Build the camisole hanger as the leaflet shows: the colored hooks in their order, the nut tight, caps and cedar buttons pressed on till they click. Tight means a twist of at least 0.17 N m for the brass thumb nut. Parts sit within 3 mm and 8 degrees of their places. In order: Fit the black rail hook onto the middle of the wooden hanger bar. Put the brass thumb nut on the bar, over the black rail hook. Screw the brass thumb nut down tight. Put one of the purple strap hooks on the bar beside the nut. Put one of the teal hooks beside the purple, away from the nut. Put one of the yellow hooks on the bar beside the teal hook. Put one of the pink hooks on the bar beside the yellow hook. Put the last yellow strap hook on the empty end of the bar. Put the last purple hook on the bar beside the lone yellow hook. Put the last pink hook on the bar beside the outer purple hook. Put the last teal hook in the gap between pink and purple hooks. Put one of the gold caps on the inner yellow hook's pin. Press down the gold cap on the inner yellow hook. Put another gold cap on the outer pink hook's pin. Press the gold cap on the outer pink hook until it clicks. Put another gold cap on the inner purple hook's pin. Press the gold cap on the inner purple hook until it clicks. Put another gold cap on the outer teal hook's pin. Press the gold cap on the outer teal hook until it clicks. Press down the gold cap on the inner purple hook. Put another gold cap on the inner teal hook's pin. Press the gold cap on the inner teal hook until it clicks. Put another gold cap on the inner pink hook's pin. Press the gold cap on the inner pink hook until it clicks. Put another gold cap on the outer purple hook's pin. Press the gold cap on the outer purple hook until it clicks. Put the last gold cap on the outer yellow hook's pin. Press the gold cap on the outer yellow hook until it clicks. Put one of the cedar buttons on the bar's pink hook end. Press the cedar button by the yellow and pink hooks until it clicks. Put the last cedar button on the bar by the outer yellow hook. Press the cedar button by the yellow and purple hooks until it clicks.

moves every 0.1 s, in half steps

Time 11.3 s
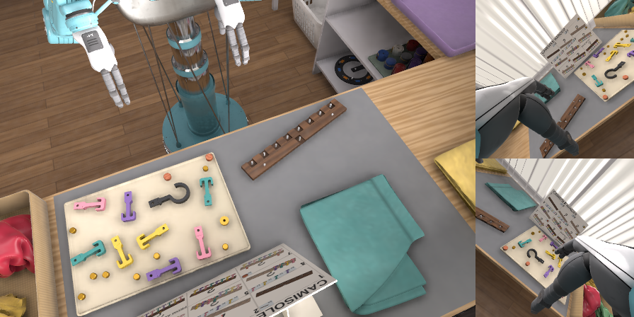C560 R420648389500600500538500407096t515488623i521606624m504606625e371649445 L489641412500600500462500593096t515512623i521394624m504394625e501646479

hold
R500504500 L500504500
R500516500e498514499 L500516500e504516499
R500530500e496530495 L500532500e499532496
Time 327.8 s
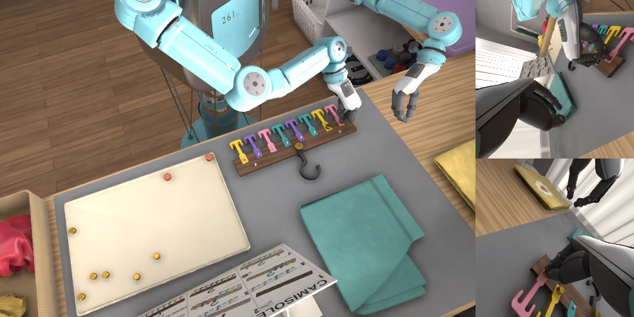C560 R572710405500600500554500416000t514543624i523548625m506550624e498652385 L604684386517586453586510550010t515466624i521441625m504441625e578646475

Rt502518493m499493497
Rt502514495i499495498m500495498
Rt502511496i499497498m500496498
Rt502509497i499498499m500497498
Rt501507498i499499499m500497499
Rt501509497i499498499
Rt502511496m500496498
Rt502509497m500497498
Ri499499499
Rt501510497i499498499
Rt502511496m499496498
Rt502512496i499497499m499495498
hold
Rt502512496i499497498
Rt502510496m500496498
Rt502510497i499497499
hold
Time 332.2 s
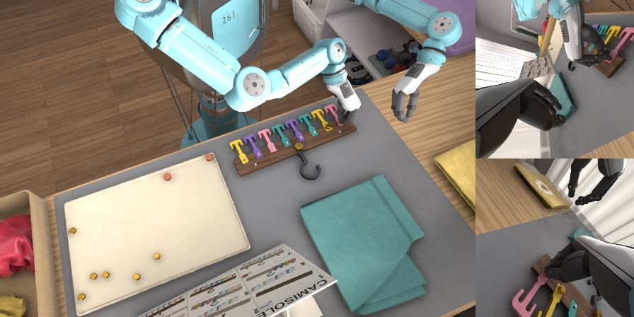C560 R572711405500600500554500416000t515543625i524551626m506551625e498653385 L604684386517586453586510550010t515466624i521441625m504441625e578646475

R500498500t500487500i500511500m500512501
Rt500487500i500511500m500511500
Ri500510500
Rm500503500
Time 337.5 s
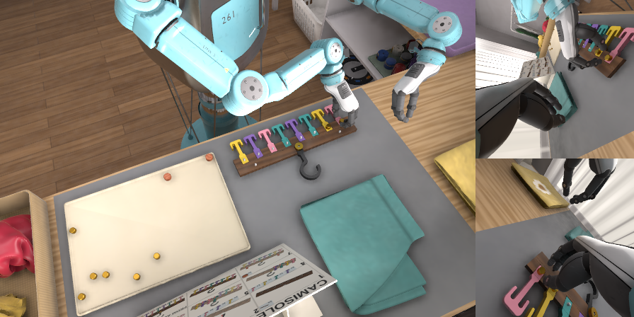C560 R569709403500600500554500416021t515529625i524564625m507565625e496652381 L604684386517586453586510550010t515466624i521441625m504441625e578646475

R482488486
R479488483i500501500
R474488480
R471488477
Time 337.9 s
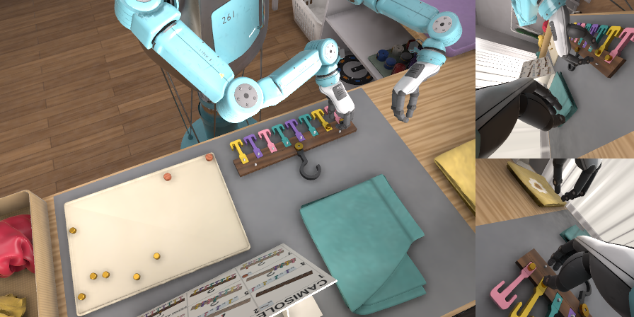C560 R565707400501600500554500416021t515529625i524565625m507565625e492653376 L604684386517586453586510550010t515466624i521441625m504441625e578646475

R466488474
R463490471e473494462
R460490468
R457490466
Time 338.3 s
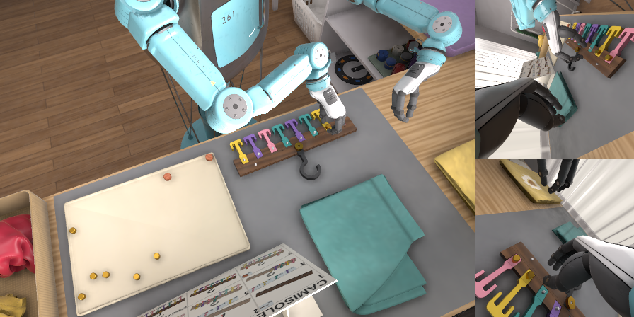C560 R556704393501600500554500416021t515529625i524565625m507565625e486652368 L604684386517586452586510550010t515466624i521441625m504441625e578646475

R450490462
R447490459
R444492455e448490454
R439492453
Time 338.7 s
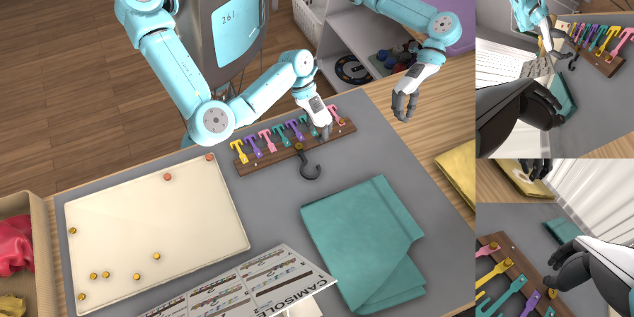C560 R547702386501600500554500416021t515529625i524565625m507565625e475651358 L604684386517586453586510550010t515466624i521441625m504441625e578646475

R434492450
R432494449
R429496447e424480459
R427498446
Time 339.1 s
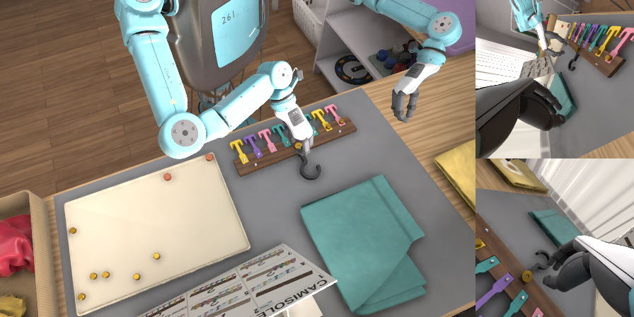C560 R532701375501600500554500416021t515529625i524565625m507565625e459648349 L604684386517586452586510550010t515466624i521441625m504441625e578646475

R426498442
R423498441
R421498441e404460477
R421500441
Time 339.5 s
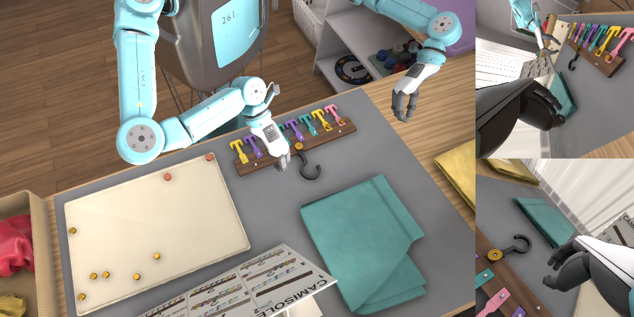C560 R514700362501600500554500416021t515529625i524565625m507565625e439641343 L604684386517586452586510550010t515466624i521441625m504441625e578646475

R421500439
R426502442
R453502465
R484500488
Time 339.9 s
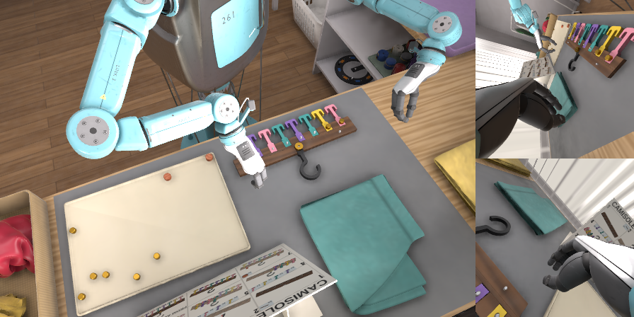C560 R499700351501600500554500416021t515529625i524565625m507565625e420633343 L604684385517586452586510550010t515466624i521441625m504441625e578646475

hold
hold
R466500474
R434502448
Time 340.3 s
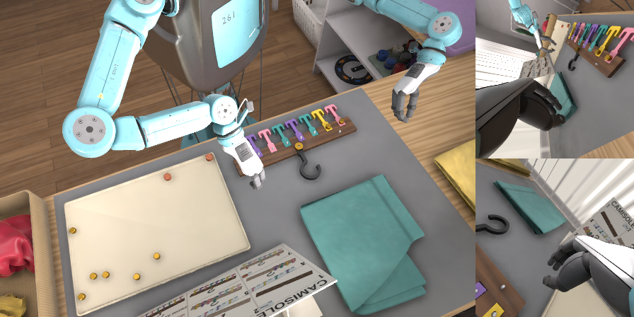C560 R497700349500600500554500416021t515529625i524565625m507565625e417631343 L605684386517586453586510550010t515466624i521441625m504441625e578646475

R418502438
R421504439
R423506441
R426504442t500499500
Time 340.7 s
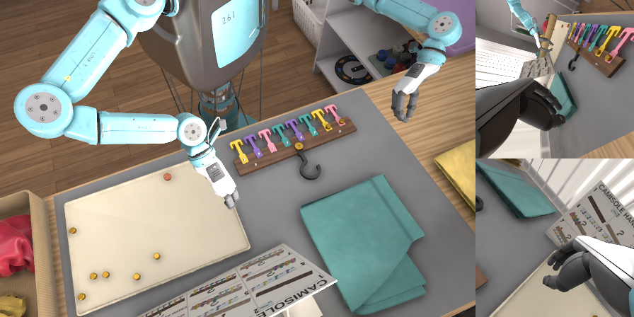C560 R480701336500600500554500416021t515529625i524565625m507565625e401620349 L604684386517586452586510550010t515466624i521441625m504441625e578646475

R429504445
R432504449
R434506450
R437506451
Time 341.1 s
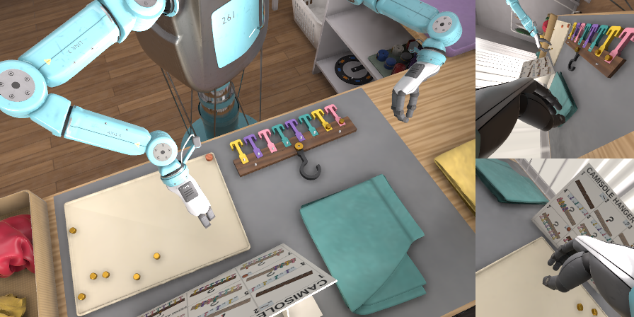C560 R466702326500600500554500416022t515528625i524565625m507565625e392611354 L604684386517586452586510550010t515466624i521441625m504441625e578646475

R441508454
R446508457
R451508460
R454508463
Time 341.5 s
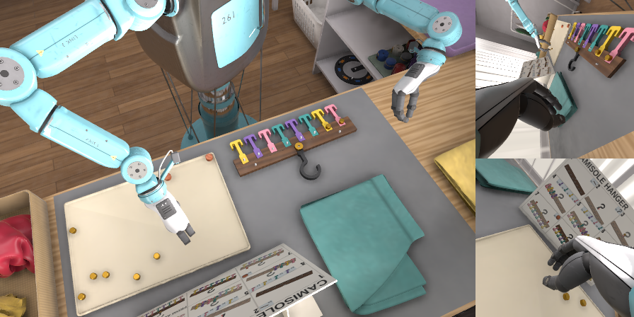C560 R453704316500600500554500416022t515528625i524565625m507565625e389607357 L604684386517586453586510550010t515466624i521441625m504441625e578646475

R455508467
R458508470e493500506
R463508473
R468508474
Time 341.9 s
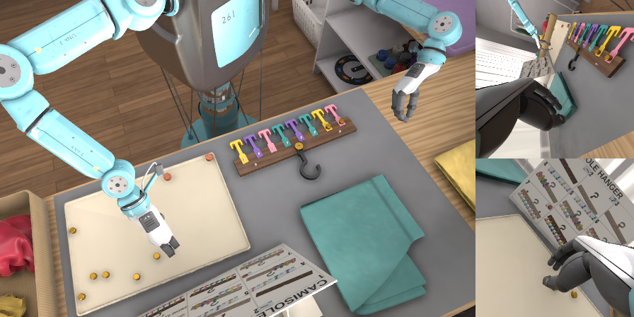C560 R444706309501600500554500416022t515528625i524565625m507565625e388606359 L604684386517586453586510550010t515466624i521441625m504441625e578645475

R471510479
R476510482
R479508485
R484508488
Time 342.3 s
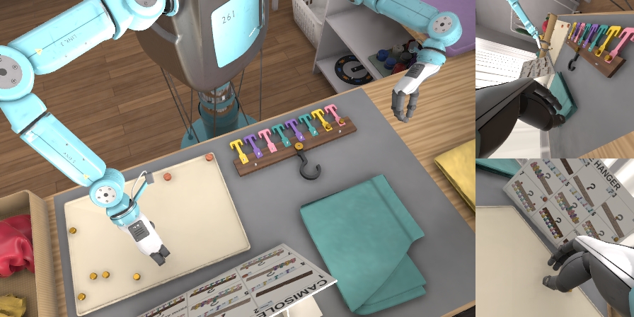C560 R438708305500600500554500416022t515528625i524565625m507565625e388607358 L604684386517586453586510550010t515466624i521441625m504441625e578646475

R487508491
R490508493
R492506492
R494506493
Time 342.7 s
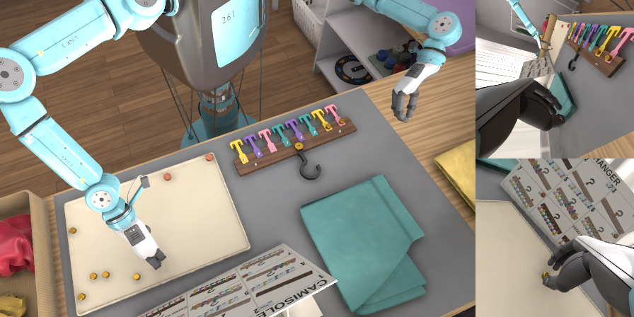C560 R436709304500600500554500416022t515528625i524565625m507565625e389608358 L604684386517586453586510550010t515466624i521441625m504441625e578646475

R495506495
R497506497
R498506499
hold
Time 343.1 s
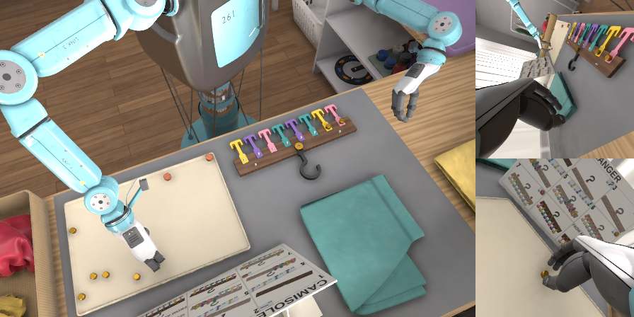C560 R435711303500600500554500416022t515528625i524565625m507565625e389608357 L604684386517586453586510550010t515466624i521441625m504441625e578646475

R500502500
hold
hold
hold
R500504500
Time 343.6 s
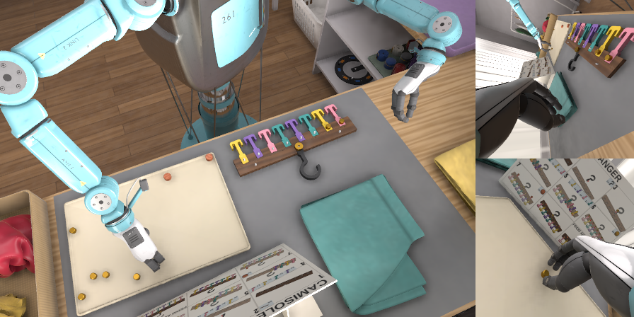C560 R435711303500600500554500416022t515528625i524565625m507565625e389609357 L604684386517586453586510550010t515466624i521441625m504441625e578646475

R500510500
R500514500
R500516500
R500516500
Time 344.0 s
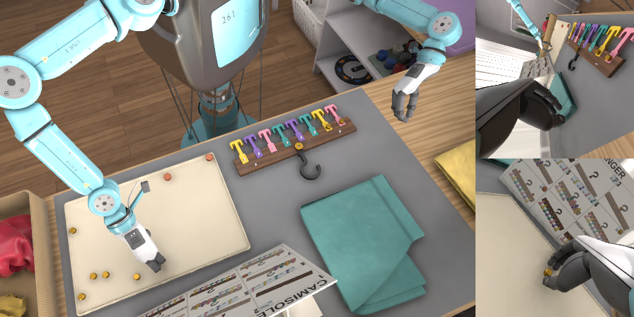C560 R435713303500600500554500416022t515528625i524565625m507565625e390611357 L604684386517586453586510550010t515466624i521441625m504441625e578646475

R500514500
hold
hold
hold
Rt500504500i500498500m500497500
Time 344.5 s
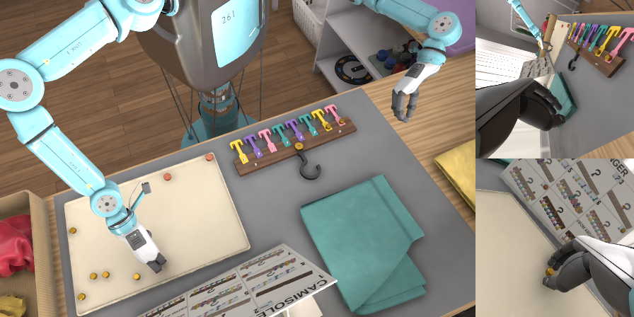C560 R435715303500600500554500416022t515528625i524565625m507565625e390612356 L604684386517586453586510550010t515466624i521441625m504441625e578646475

Rt500507500i500496500m500495500
Ri500496500m500495500
Rt500506499i500495500m500495500
Rt500506499i500495500m500495500
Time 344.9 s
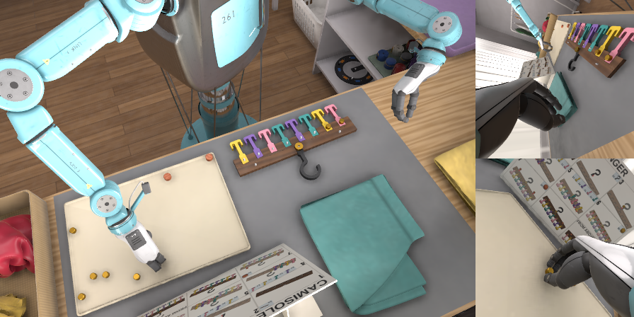C560 R435715303500600500554500416011t515534625i524560625m507560626e390612356 L604684386517586453586510550010t515466624i521441625m504441625e578646475

Rt500501500i500495500m500499500
Rt500504499i499499500m499498499
Rt501512496i499496498m499495497
Rt502519493i498494497m499491496
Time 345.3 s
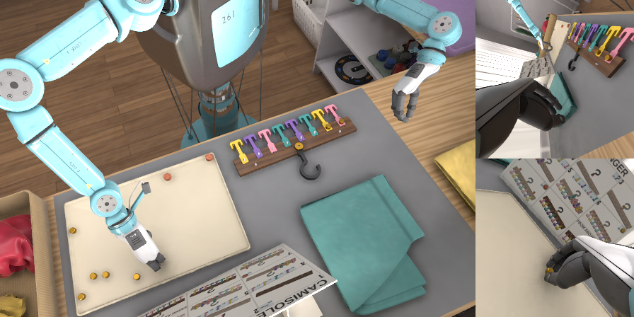C560 R435715303500600500554500416008t515536624i524559625m506559625e390612356 L604684386517586453586510550010t515466624i521441625m504441625e578646475

Rt502514495m500493497
Rm500493497
hold
Rt501513496i499493498
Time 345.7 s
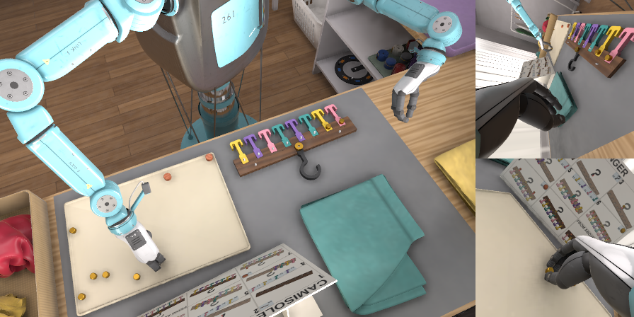C560 R435715303500600500554500416008t516536624i524559625m507558625e390612356 L604684386517586453586510550010t515466624i521441625m504441625e578646475

hold
Rt501514495i499492498
Rt501515495i498492497m499492497
R500498500
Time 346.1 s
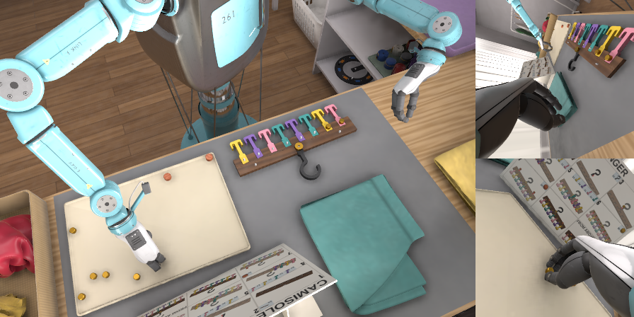C560 R435715303500600500554500416007t515536624i524559625m506558625e390612356 L604684386517586453586510550010t515466624i521441625m504441625e578646475

R501494502
R502492501
R504490501
R505490503
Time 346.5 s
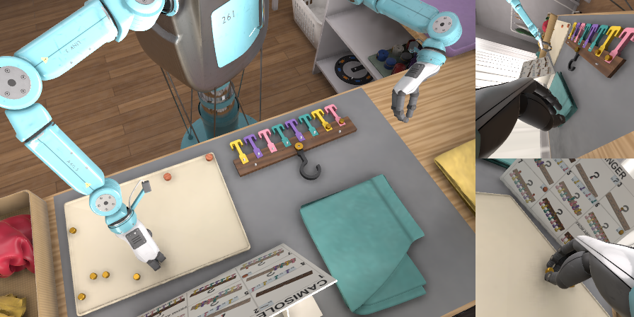C560 R436713303500600500553500416007t515536624i524559625m506558625e390611357 L604684386517586453586510550010t515466624i521441625m504441625e578646475

R506488507
R511486511
R514486513
R518488514
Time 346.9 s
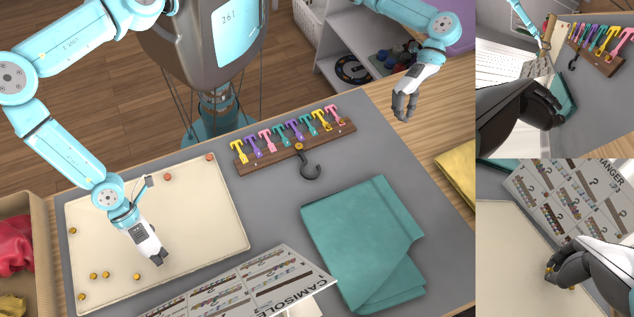C560 R438711305500600500553500416007t515536624i524559625m506558625e389609358 L604684386517586453586510550010t515466624i521441625m504441625e578646475

R521488517
R525486522
R530486525t500515495
R535486530
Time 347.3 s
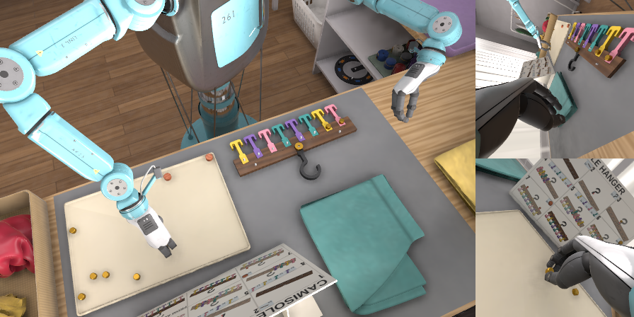C560 R444708310500600500553500416007t515536624i524559625m506558625e388608358 L604684386517586453586510550010t515466624i521441625m504441625e578646475

R540486532
R544486538
R549488542t501517494i499492497m500492496
R554488545t501518493i499491497
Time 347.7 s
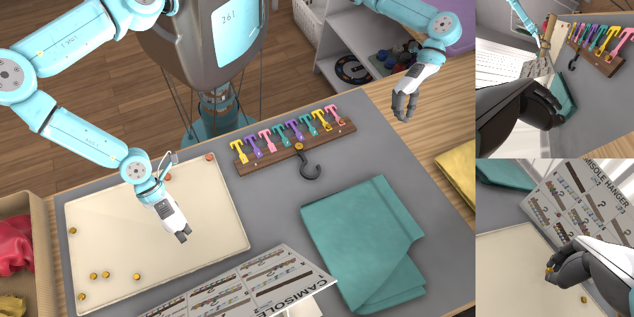C560 R454705318500600500553500415007t514536624i524558625m506558625e389608358 L604684386517586453586510550010t515466624i521441625m504441625e578646475

R559490546t502519493i498491497m500491496
R562490551
R565490554
R570492557t502518493
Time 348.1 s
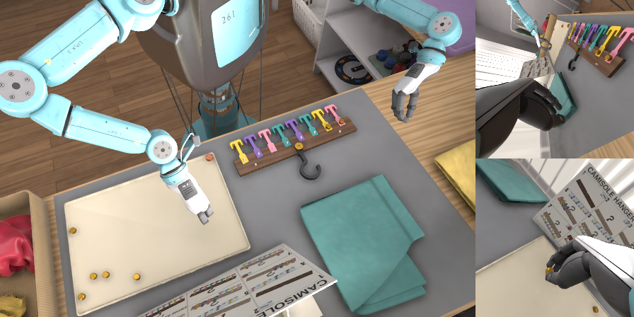C560 R466703328500600500553500415007t514537624i524559625m506558626e393612354 L604684386517586453586510550010t515466624i521441625m504441625e578646475

R575494560
R576494564
R579494565
R579496565e576550468
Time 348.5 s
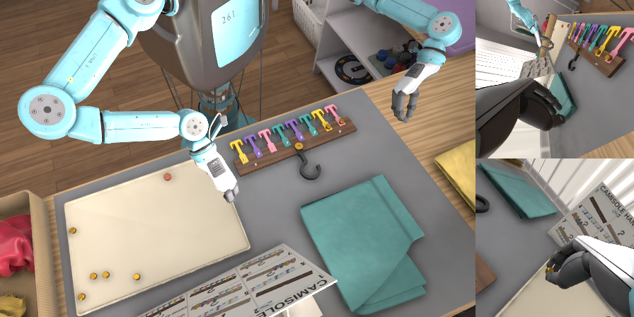C560 R484701343500600500553500415006t514537624i524559625m506558626e403622348 L604684386517586453586510550010t515466624i521441625m504441625e578646475

R579496565
R581496567
R581498567
R579500567
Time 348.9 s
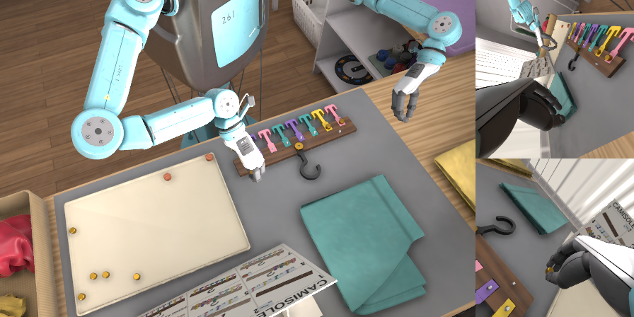C560 R501701357500600500553500416006t514537624i524559625m506558626e423634343 L604684386517586453586510550010t515466624i521441625m504441625e578646475

R579502565e608548501
R576502564
R575502560
R571504559t503517494i498490496m500490495
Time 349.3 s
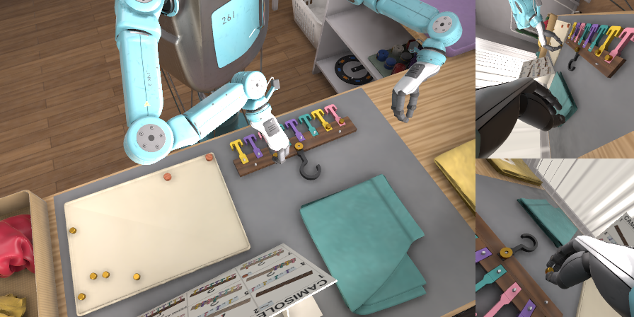C560 R516701368500600500553500415006t514538624i524559625m506558626e445643344 L604684385517586453586510550010t515466624i521441625m504441625e578646475

R566506556e589526529
R563506553
R561508547
R554510545
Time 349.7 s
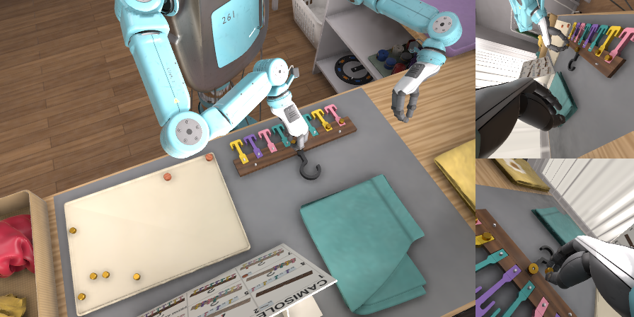C560 R531703381500600500553500415006t514537624i524558625m507558625e463649351 L604684386517586453586510550010t515466624i521441625m504441625e578646475

R550510544
R546510539e553510533
R543510534
R538510531
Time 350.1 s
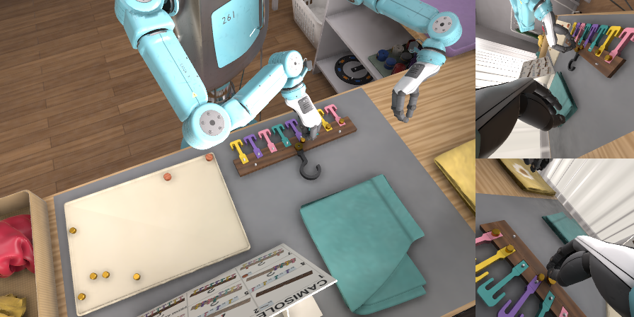C560 R541705389500600500553500415000t515545622i523553623m506552623e474652358 L604684386517586453586510550010t515466624i521441625m504441625e578646475

R533510528t502510496i499496499m499496498
R527510523t500493503i501504502m500502502
R522510519t500496503i501501502m500499502
R517510516t500498502i501499501
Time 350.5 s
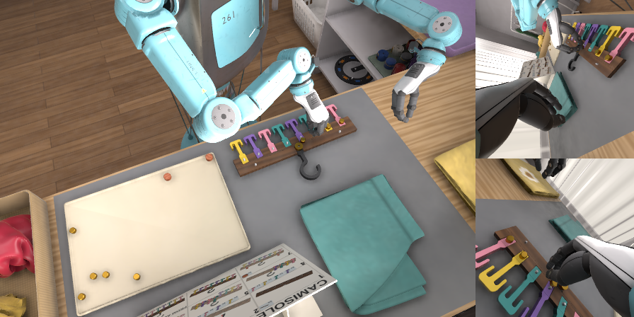C560 R547707393500600500553500415000t515541624i523556625m506553625e480654363 L604684386517586453586510550010t515466624i521441625m504441625e578646475

R514510513t500502501i501497501m500497501
R513510511t500502500i500496500
R510510507t500504499i500499499m500498499
R505510505t501512496i498495498m500494497
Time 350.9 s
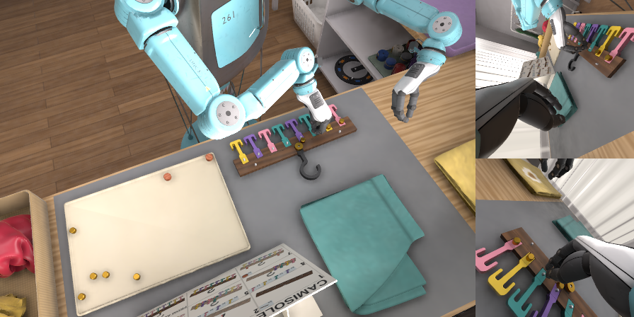C560 R549710395500600500554500416000t515543624i524553625m506551625e482655366 L604684386517586453586510550010t515466624i521441625m504441625e578646475

R503508503t502519492i498492497m499491495
R502508501t502520492i498491497m499491495e505496503
R502506501
R500504500
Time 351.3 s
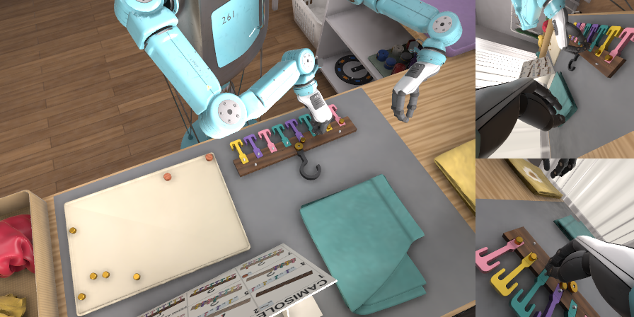C560 R550711396500600500554500416000t516546624i524552625m507550625e483655367 L604684386517586453586510550010t515466624i521441625m504441625e578646475

hold
R500500500t501516493i498492497
Rm499492496
hold
Rt501515493i497493497
Rt501514494m498493496
Rm498492496
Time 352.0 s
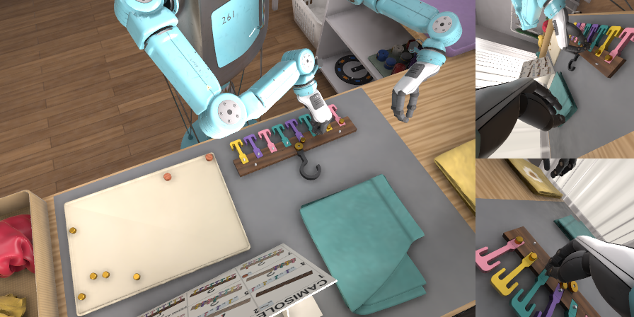C560 R550711396500600500554500416000t516546624i524552625m507550625e483655367 L604684386517586453586510550010t515466624i521441625m504441625e578646475

Rt501517492i498492496m499491495
R500498500t502516493i498492497m500492496
R499496498t501507497i499496498m500497498
R498494499500494500500t499496500i500502500m500504500
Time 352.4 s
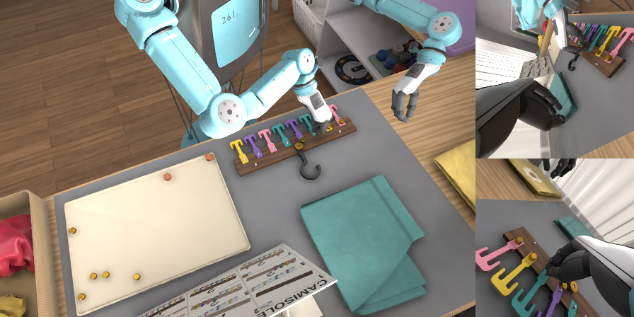C560 R550711396500600500554500416000t516546624i524553625m507550625e483655367 L604684386517586453586510550010t515466624i521441625m504441625e578646475

R498492499500482500500t499491501i500504500m500507501
R495490495500474500500
R492490494500468500500t499494501i500503501m500505501
R490492493500464500500t500496500i500503500m500503500
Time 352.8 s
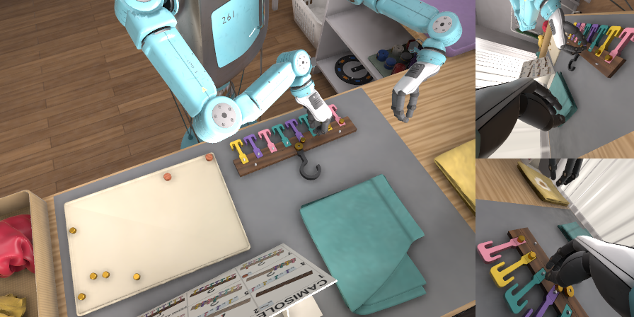C560 R548709395500600500567500426004t515537625i524557625m507557626e479652362 L604684386517586453586510550010t515466624i521441625m504441625e578646475

R487492491500462500500
R484494488500464500500t500497500i500502500m500502500e468474461
R482496486500464500500i500502500
R481496485500464500500t500498500i500502500m500502500
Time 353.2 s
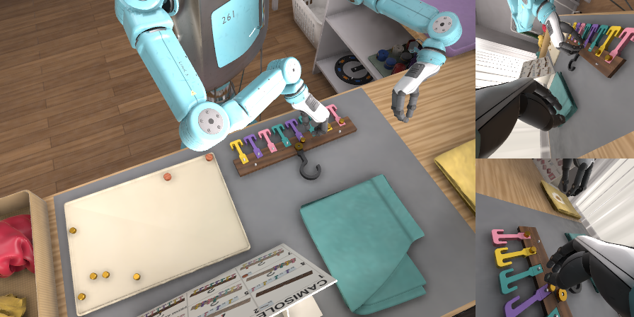C560 R546708393501600500583499444009t515535624i524559625m507559625e472647354 L604684386517586452586510550010t515466624i521441625m504441625e578646475

R481500485501464502500
R484500486501464502500t500498500i500502500m500503500
R484502488502462499500t500498500i500502500
R487504489502462499500t500497500i500502500m500502500e470472475
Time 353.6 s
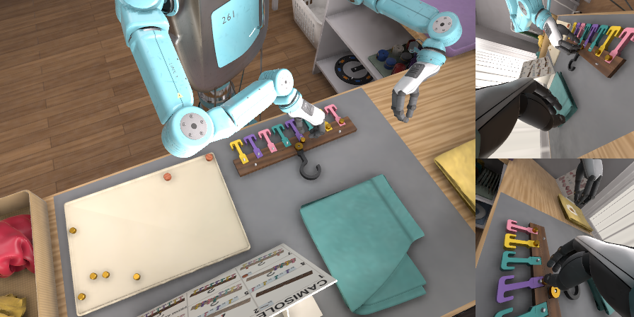C560 R541708390500600500596500473015t515532624i524561625m507562625e464643348 L604684386517586453586510550010t515466624i521441625m504441625e578646475

R489506489500464500500t500498500i500502500
R491506490500466500500t500498500i500502500m500502500
R494506493500470500500
R497504497500478500500t500498500i500502500m500502500
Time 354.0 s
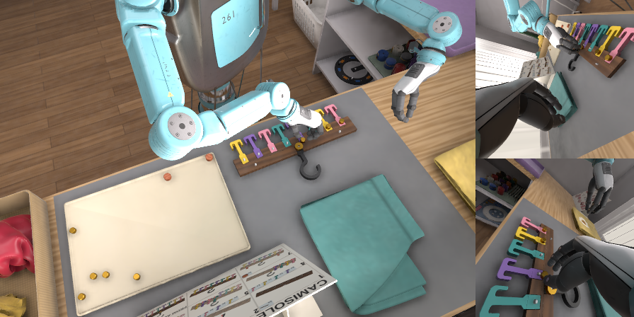C560 R539709388501600500600499498019t515530624i524564625m507564625e460638345 L604684386517586453586510550010t515466624i521441625m504441625e578646475

R498506499501488502500
R499504498500494500500m500501500
R500502500500498500500
hold
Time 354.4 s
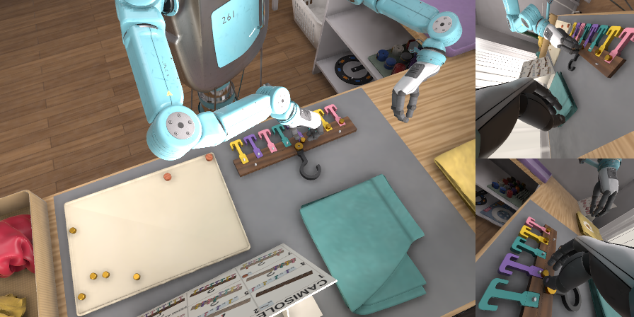C560 R539710388500600500600500504022t515529624i524565625m507565625e460637344 L604684386517586453586510550010t515466624i521441625m504441625e578646475

hold
hold
R500504500
R500510500
R500514500
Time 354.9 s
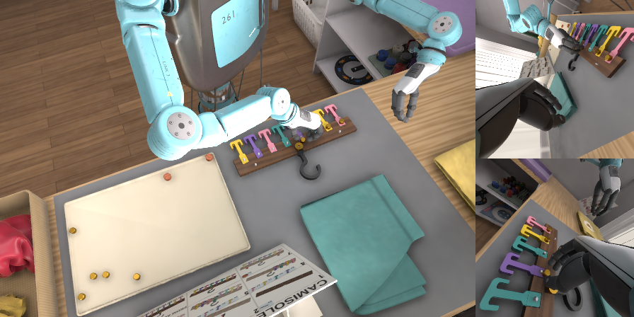C560 R539711388500600500600500504022t515529624i524565625m507565625e460637344 L604684386517586453586510550010t515466624i521441625m504441625e578646475

R500516500
R500516500
R499514498
hold
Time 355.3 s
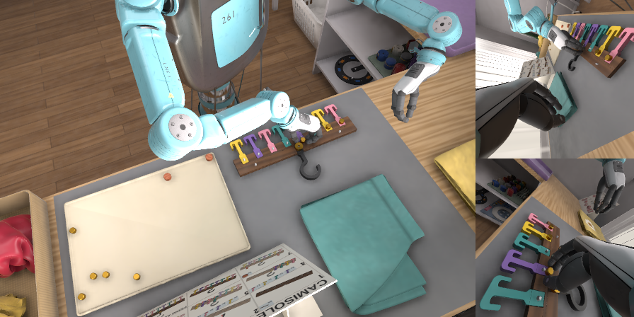C560 R539714388500600500600500504022t515529624i524565625m507565625e460639345 L604684386517586453586510550010t515466624i521441625m504441625e578646475

R500502500
Rt500503500i500498500m500497500
Rt500505500i500495500m500495500
Rm500494500
Rt501505500i500495500m500494500
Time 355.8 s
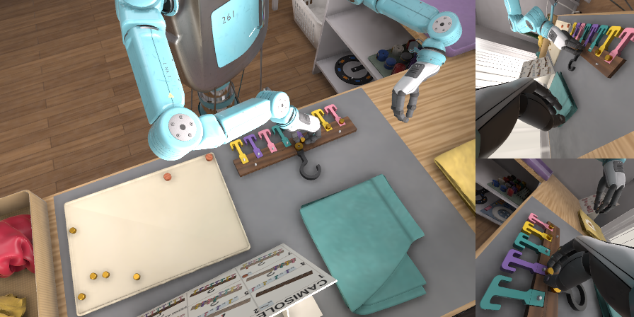C560 R539714388500600500600500504013t515532625i524561625m507560626e460639345 L604684386517586453586510550010t515466624i521441625m504441625e578646475

Rt500505500i500495500m500494500
Rt500505500i500495500m500494500
Rt500503499i500499499m500499499
Rt501508498i499498499m499497498
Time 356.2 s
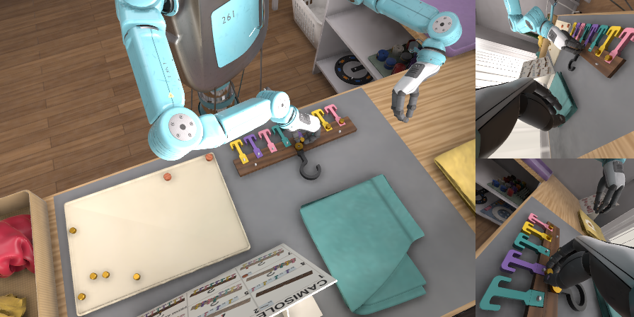C560 R539714388500600500600500504010t515533625i524558625m507557626e460639345 L604684386517586453586510550010t515466624i521441625m504441625e578646475

R500502500t502514495i499495498m499495497
Rt502520493i498491497m499491496
hold
Ri498489497
